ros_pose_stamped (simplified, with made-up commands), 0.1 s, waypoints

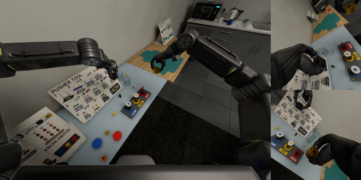R 574 -132 320, 0 0 -100, 57 82 0, 31, tips 12 17 104, 21 60 105, 5 60 105, -8 36 47, -18 35 43. L 520 118 320, 0 0 -100, -97 22 0, 31, tips 13 -16 104, 20 -60 105, 6 -59 105, -9 -36 47, -18 -35 43. Base. Head 0 50. Camera 134 -5 651, 64 0 -77, 0 -100 0
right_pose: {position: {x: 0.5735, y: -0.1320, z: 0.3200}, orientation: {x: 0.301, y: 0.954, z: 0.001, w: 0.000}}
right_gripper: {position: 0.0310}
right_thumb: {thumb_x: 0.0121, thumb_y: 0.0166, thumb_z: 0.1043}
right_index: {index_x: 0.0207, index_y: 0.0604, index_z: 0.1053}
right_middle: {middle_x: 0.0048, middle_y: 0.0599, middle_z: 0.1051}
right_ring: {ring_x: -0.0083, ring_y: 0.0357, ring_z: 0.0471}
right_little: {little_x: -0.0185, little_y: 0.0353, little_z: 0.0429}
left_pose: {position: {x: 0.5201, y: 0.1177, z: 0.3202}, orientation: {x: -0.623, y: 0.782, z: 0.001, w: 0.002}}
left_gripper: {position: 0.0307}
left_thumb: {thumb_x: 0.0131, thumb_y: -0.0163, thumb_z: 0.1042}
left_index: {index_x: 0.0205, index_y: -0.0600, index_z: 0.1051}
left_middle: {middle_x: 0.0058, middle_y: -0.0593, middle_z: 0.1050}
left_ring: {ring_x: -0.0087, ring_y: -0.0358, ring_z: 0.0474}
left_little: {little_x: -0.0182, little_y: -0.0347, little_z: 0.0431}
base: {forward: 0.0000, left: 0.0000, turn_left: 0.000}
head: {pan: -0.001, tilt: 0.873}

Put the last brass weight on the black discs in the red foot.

right_pose: {position: {x: 0.5734, y: -0.1303, z: 0.3220}, orientation: {x: 0.301, y: 0.954, z: 0.000, w: 0.001}}
right_gripper: {position: 0.0161}
right_thumb: {thumb_x: 0.0133, thumb_y: 0.0315, thumb_z: 0.1012}
right_index: {index_x: 0.0189, index_y: 0.0528, index_z: 0.1033}
right_middle: {middle_x: 0.0056, middle_y: 0.0538, middle_z: 0.1031}
right_ring: {ring_x: -0.0083, ring_y: 0.0358, ring_z: 0.0469}
right_little: {little_x: -0.0180, little_y: 0.0344, little_z: 0.0435}
left_pose: {position: {x: 0.5187, y: 0.1196, z: 0.3198}, orientation: {x: -0.626, y: 0.780, z: -0.003, w: 0.000}}
left_gripper: {position: 0.0162}
left_thumb: {thumb_x: 0.0141, thumb_y: -0.0320, thumb_z: 0.1005}
left_index: {index_x: 0.0193, index_y: -0.0519, index_z: 0.1033}
left_middle: {middle_x: 0.0050, middle_y: -0.0534, middle_z: 0.1027}
left_ring: {ring_x: -0.0088, ring_y: -0.0361, ring_z: 0.0472}
left_little: {little_x: -0.0176, little_y: -0.0339, little_z: 0.0437}
base: {forward: 0.0024, left: -0.0062, turn_left: -0.009}
head: {pan: 0.003, tilt: 0.872}
